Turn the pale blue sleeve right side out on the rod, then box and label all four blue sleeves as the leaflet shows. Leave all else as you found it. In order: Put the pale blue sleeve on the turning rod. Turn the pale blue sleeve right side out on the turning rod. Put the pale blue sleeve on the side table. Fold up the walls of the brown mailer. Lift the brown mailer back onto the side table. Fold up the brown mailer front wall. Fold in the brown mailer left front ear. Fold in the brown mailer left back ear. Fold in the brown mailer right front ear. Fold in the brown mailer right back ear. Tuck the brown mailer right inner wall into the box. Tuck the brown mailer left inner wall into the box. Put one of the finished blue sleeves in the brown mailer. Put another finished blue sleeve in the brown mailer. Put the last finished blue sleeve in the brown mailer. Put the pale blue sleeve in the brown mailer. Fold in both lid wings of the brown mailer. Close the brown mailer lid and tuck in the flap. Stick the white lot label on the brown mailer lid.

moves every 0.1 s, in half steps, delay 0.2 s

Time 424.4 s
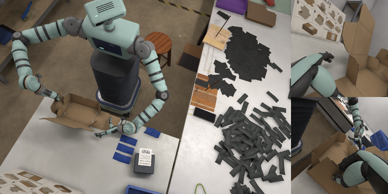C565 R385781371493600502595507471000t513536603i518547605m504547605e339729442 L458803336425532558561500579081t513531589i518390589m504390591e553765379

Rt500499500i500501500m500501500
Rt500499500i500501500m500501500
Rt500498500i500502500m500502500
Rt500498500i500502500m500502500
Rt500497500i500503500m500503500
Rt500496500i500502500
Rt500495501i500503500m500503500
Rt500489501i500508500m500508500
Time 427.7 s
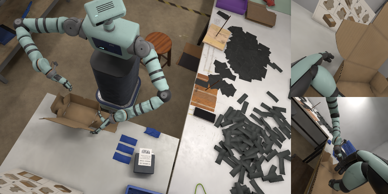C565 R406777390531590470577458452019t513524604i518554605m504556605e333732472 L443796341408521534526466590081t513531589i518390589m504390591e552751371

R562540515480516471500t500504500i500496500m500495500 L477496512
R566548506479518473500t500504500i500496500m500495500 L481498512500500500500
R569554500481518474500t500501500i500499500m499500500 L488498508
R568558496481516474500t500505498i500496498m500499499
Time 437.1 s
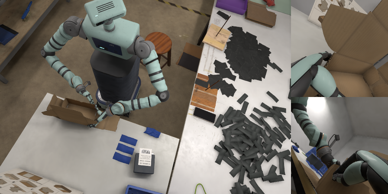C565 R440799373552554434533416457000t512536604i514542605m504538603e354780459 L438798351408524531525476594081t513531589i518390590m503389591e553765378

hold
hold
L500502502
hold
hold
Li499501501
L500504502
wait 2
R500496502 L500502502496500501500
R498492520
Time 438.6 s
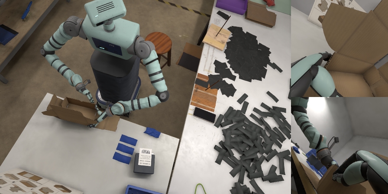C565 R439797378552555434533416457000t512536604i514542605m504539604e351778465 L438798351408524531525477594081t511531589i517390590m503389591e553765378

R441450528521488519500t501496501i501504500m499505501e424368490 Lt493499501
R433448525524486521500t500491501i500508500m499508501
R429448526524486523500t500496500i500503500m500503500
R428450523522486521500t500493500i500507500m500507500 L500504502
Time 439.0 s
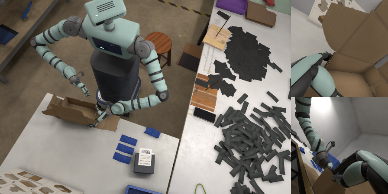C565 R427789386549568445546426450002t513532604i517546605m503547605e337753466 L438798351408524531525477594081t512532589i518390590m503389591e553765379

R426456519521486517500t500498500i500502500m500502500 Lt491498500
R423472516512486509500t500494500i500506500m500506500 Lt490498500
R417488513503486503500t500499500i500502500m500501500e507536571
R410504508497488493500t500494500i500506500m500506500e514556558 Lt491498500
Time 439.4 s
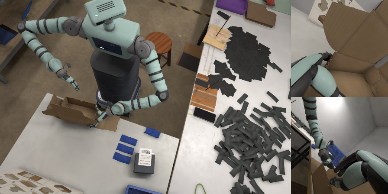C565 R413781391543581460559441445013t513526604i517552605m503552605e333737473 L438799351408524531526477594081t513532589i518390590m503389591e553765379

R404516500493488486500t500499500i500501500m500501500
R400524497489488483500t500494500i500506500m500506500 Lt491498501i499501500
R400526497487488483500t500499500i500501500m500501500 Lt490498501
R407526486489488483500t500494500i500506500m500506500 L500504500
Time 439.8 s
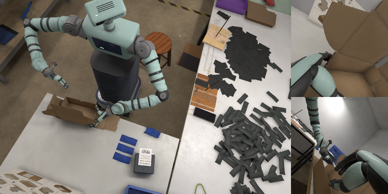C565 R392782393551578464562437453022t512522604i517557605m503557605e337751487 L438799351408524531525477594081t514532588i518390590m503389591e553765379

R416526472489488483500t500489500i500510500m500510500 Lt490498501
R427526448491488484500t500484500i500515500m500515500
R439526424493488486500t500482500i500517500m500517500
R458522418494490491500t500484500i500515500m500515500
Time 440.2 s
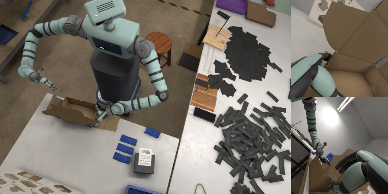C565 R374786390563568462558427464034t512516605i518563605m503563605e339759482 L438799351408524531526476594081t514531588i518390590m503389591e553765378

R480518422495494493500 Lt489498501
R498512434
R509506447500500500500
R509502467 Lt488498501i500500501
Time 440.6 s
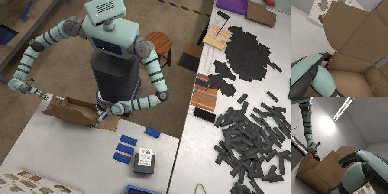C565 R365791372572559464552419473074t512496605i518583606m503582605e345765454 L438799351408524531526476594081t514532589i517390590m503389591e553765378

R505500487 L498502502
Li501500501
Lt488497501
R502498502
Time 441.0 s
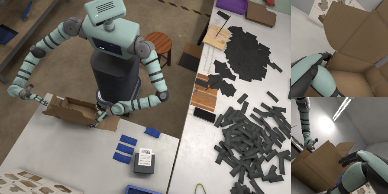C565 R366791366572559464553419473076t512495605i518583606m503583605e347765449 L438799351408524531526476594081t513532589i517389590m503389591e553765378

R516496499t501504501i500498501m500499500
R534496495498500498500t501500500i500499500
R542496495t500502500
R544494497498500498500t500499499i500502499 Lt487497500i500502500
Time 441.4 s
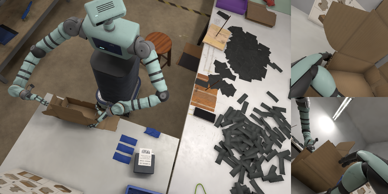C565 R369791366572559464553419473074t513497605i518583606m503583605e347767450 L438799351408524531526476594081t513531589i518389590m503389591e553765378

R544494497t500501500i500501500m500499500
R544496493498500498500t500506501i500496501m500497500
R542500493t500511501i500492501m500495500 Lt487497501
R540500494500498500500t500512501i500492501m500495500 Li500501501
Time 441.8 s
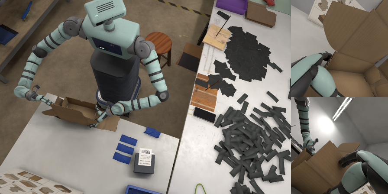C565 R378791364573557464551418474073t513497605i518583606m503582605e348770452 L438799351408524531526476594081t513531588i518390589m503389591e553765378

R538500496t500513500i500492500m500495500
R535500497502498502500t500494499i500504499m500501500
R535500497502498502500t500490499i500504499 Li500500501
R536498495502498502500t500489499i500503499m500502500
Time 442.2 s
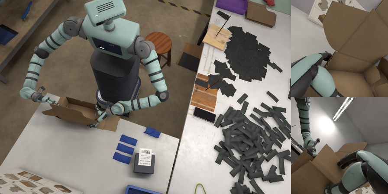C565 R386791363574557464551418475054t513509606i517575607m503576605e349771452 L438799351408524531526476594081t513531588i518390589m503389591e553765378

R529500496503498507500t500496499 Lt487497501
R523502497505496513500t500501500m500499500
R517504497506496518500t501507501i500498501m500497500
R511506498508496520500
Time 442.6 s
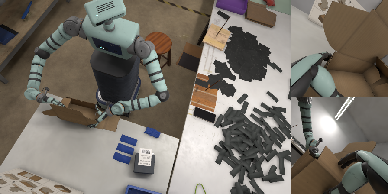C565 R393792362572561467556421474066t512499605i517578605m503578605e350771450 L438799351408524531525476594081t513531589i518389590m503389591e553765378

R508506500510496522500t501506500i500497500
R508506500512496523500i500497500m500498500
R506506499510496522500
R506508499510494522500t501505500i500497500m500497500 Li501502500
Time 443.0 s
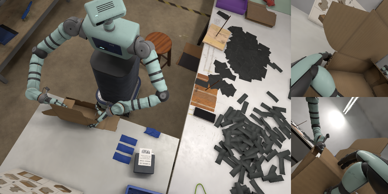C565 R395794362562574473568433471059t512505605i517576606m503576605e347766448 L438799351408524531526476594081t513531589i518389590m503389591e553765378

R506510499510494522500i500496500m500496500e500482482
R504510499510496522500t501504500i500496500m501496500
R504506499507498516500t501504500i500496500m501495500
R504502501503498507500t500505500 Lt487497502i500500501
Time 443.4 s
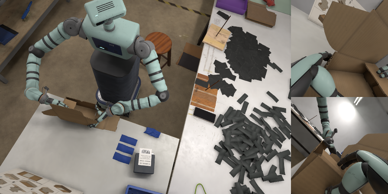C565 R395797362549585481579448469053t512507605i517573606m503574605e346761445 L438799351408524531526476594081t513531589i518391590m503389591e553765378

R502500500t500505500i500497500m500496500
Rt500506500 Lt487497501i499499500
L497502503
Rt500504500
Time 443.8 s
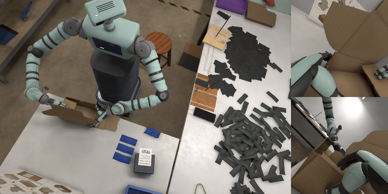C565 R396797362545588484582452469050t513509605i517571606m504571605e346760444 L438799351408524532526476593081t513531590i518391590m503389591e553764378

Rt500503500i501500500
R502500500500500500500
R504502501503498507500t500504500i500499500
R506504501505496515500t500506500i500497500
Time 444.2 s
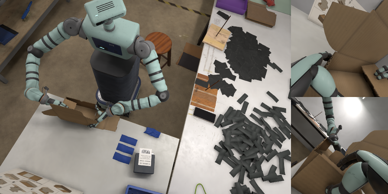C565 R396797362544588484582453469049t513509605i518571606m503571605e346760444 L438799351408524532526476594081t512531589i518390590m503389591e553764378

R505506503506496520500
R503508503508494520500t500506500i500497500m500496500 Lt488498500
R504510501508494520500t501506499i500497499
R504510501506494520500t501506499i500496499m500496499
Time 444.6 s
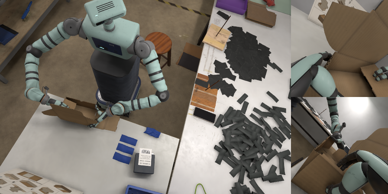C565 R396799362534593488588464470046t512511605i518569606m503569605e345755441 L438799351408524532526476594081t512531589i518390590m503389591e553764378

R501508504506494522500t501506499i500496499m500496499
R499510504506494522500
R499510504506496520500t500505500i500497500m500496500 Lt489498500
R501508504506496520500i500497500
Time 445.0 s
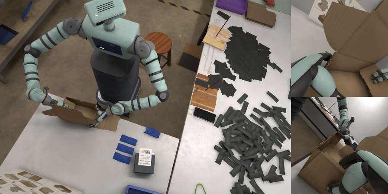C565 R395801362519598494594480472038t512515604i517565605m503566604e345751437 L438799351408524532526476594081t512531589i518390590m503389591e553765378

R500504502505496513500t500504500i500497500m500496500
R500502502i500497500
Rt500505499i500496500m500496500
R500500502t500507499i500495500m500496500 Lt488498499
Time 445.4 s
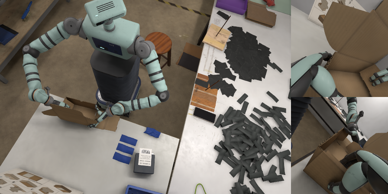C565 R395803363509600498596491474034t512517604i517564605m503564604e346749435 L438799351408524531526476594081t513531589i518390590m503389591e553765378

Rt501508499i500495500m500495500
Rt501509499i500494500
Rt501511498i500493499m501494499 Lt489498500
Rt501512498i500492499m501494499
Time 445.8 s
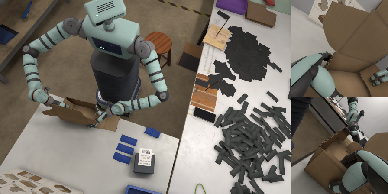C565 R395803363508600498596492474030t512518604i517561605m503562605e346748435 L438799351408524531525476594081t513531588i518390589m503389591e553765378

Rt501514497i500492498m500494499 Lt490498501
Rt501515497i500492498m500494499
Rt501513497
Rt500509498i500496499m500496499 Li501500500
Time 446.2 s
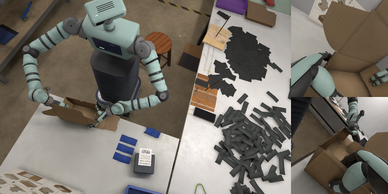C565 R394803363508600498596492474027t513519604i517559605m503560605e346748435 L438799351408524531525476594081t513531588i518390589m503389591e553765378

Rt500508498i500497499 Lt490498501
R502500502500500500500t501512498i500495499m500495499 L500504502
R500500502500498502500t501519495i500490498m501493498 Lt491498501
R498500502501498504500t502522494i500488497m501492498 Li499500500
R496502501501498504500t502522493i500487496m500491497
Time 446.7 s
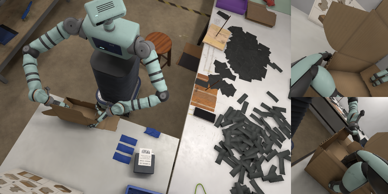C565 R394803363507600498597493475026t512520604i518558605m503559605e346748435 L438799351408524531526476594081t514531589i518390589m503389591e553765379

R496502501502498502500t502522493i499486496m500490497
R498500502501498504500t502522493i499485496m500490497
R496500501501498504500t502522492m501489496
R494502501501498504500t502523492i500484495 Lt491498500
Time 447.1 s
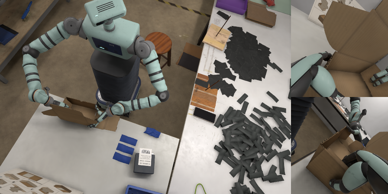C565 R393803363504600499597496476021t513524604i518557605m503558605e346747434 L438799351408524531526476594081t514531589i518389589m503389591e553765379

R494502501501498504500
R494504501501498504500t501523491i499483494m500488496 L500504502
Rt501524491i499482494 L500504502t492498501
R494504501t501524490i499481493
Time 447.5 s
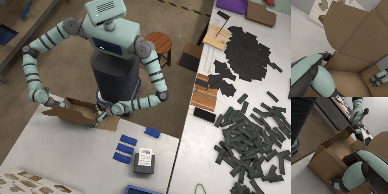C565 R393803363501600500598499478020t514525604i518557605m504558605e347746433 L438799351408524531525476594081t515531588i518389589m503389591e553765379

Rt501525489m500487495 Lt492499501
R494504501500500502500t501526488i498480492
hold
L498504502
Lt490498500
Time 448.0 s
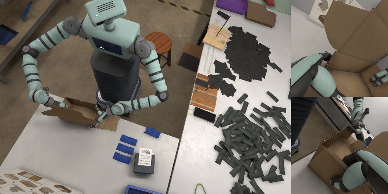C565 R393803363501600500598499478019t513526603i517557605m503558605e347746433 L438799351408524531525476594081t516531589i517389589m503389591e553766379

hold
hold
L500494500500498500500t490498501i500501501
L500490498498498498500
L501488496t492499501
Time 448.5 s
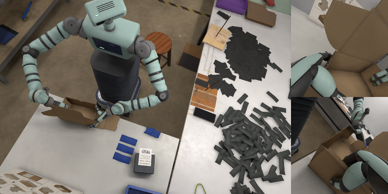C565 R393803363500600500598499478019t513526603i517557605m503558605e347746433 L438799351408524531525476594081t516532588i517389589m503389591e552765378

L500486498498502500500t493499500
L504488499498506498500t496500500
L506490499497512497500t499501499
Rt501525489i500481493m501487495 L506494499495516497500t500502499
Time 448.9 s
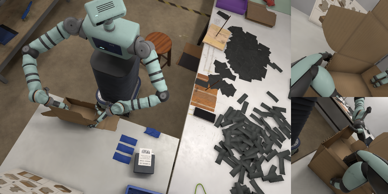C565 R393803363500600500598499478018t513526603i517556604m503557605e347746433 L438797351408526531525475594081t508529590i517390590m503389591e553762377

L506496499495516497500t501502498
Lt502502499
L502496502t501501499
Lt502501499
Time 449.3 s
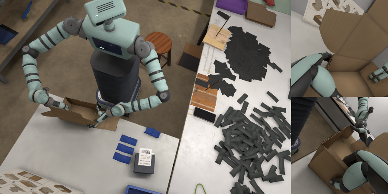C565 R392803363500600500598500478018t513526603i517556604m503557604e347746433 L440796350413529539534478592081t509531589i517390590m503389591e553755373

Lt502500500
Lt502500500
Li501500500
hold
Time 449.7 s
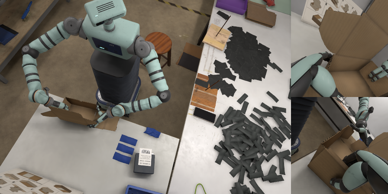C565 R392803363500600500598500478018t513526603i517556604m503557604e347746433 L440796350413529539534478591081t512531589i517390590m503389591e553755373

L498498502
hold
hold
hold
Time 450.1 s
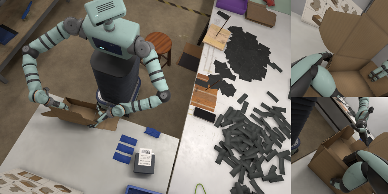C565 R392803363500600500598500478018t513526603i517556604m503557604e347746433 L440796350413529539534478591081t512531589i518390590m503389591e553755373

L500500502
L499502504500498500500i499500500
L499502506
L501502506500498500500
hold
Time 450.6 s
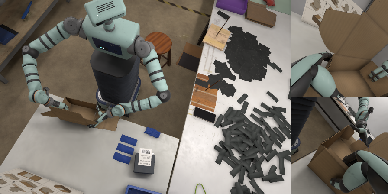C565 R392803363500600500598500478018t513526603i517556604m503557604e347746433 L440797351412529538533478592081t513531589i518390590m503389591e553756374

L499500504i500501500
Lm500501500
Rt500525489m501487495
Lt497499500
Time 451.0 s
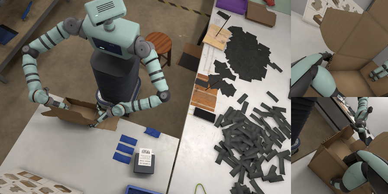C565 R392803363500600500598500478018t513526603i517556604m503557604e347746433 L440797351412529538532478592081t514532589i518390589m503389590e553757374

L500500502m500501501
L500502502i500500501
hold
L500502502m500501501
Lt496499501
L498502502
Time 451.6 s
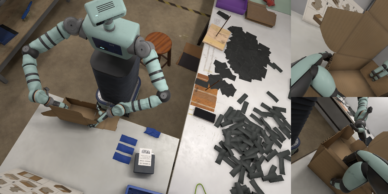C565 R392803363500600500598500478018t512526603i517556604m503557604e347746433 L440798351412529538532478592081t515532588i518389590m504389591e553757374

L498502502t495499501
Lt494499501i499501500
L500504502t493499501m500501500
Lt493499501
Lt491499500
Lt490499500
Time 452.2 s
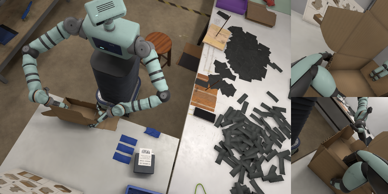C565 R392803363500600500598500478018t512526603i517556604m503557604e347746433 L440798351412529538532477592081t517531589i517390590m504389591e553757374

Lt490499500m499501500
Lt489499501m499501501
Rt500522491i500484494m501488495 Lt489499500i500500501
Rt499517494i500487496m501490496 Lt489499500
Rt498514496i500489497m500491497 Lt488498499
Rt498511497i500491498 Li501501500
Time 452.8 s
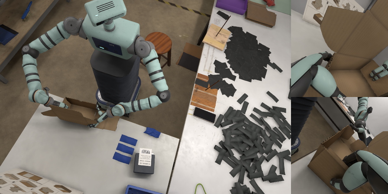C565 R392803363500600500598500478018t512525603i518556604m504557604e347746433 L440798351412529538532477592081t515532589i517390590m504389591e553757374

Rt498510497i500492498m500492497 Lt488498499m499501500
Rt498510497i500493498m501493497 L498504502
Rt498509498m501493498 Lt488498500
Rt499508498i500494499 Lt493499501
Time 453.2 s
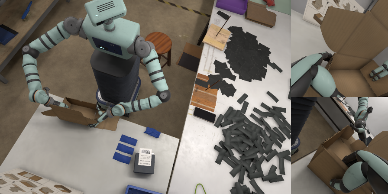C565 R393803363500600500598500478020t512524604i518556605m503557604e347746433 L440798351412529538532476592081t514531588i518390590m503389591e553756374

Rm500494498 Lt497496503i500502501m500502501
Rt499508498 L498506500t498493505i499505503m500503501
L498504498t498488508i499508505m500505502
Rt499507498 Lt497481511i499512506m500507503
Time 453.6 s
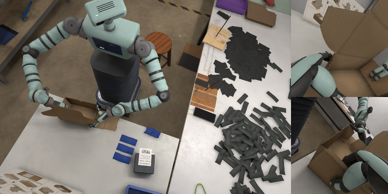C565 R393803363500600500598500478020t512524604i518557605m503557604e347746433 L440798351412529538532477592081t516531589i518391590m504390591e552756374

Ri500494498 L500502498t496477512i499514507m500508504
Lt495480510i500513506m500507504
R497502503i499496499 L500498500t497487506m500505503
Lt498519490i501487494m500495499
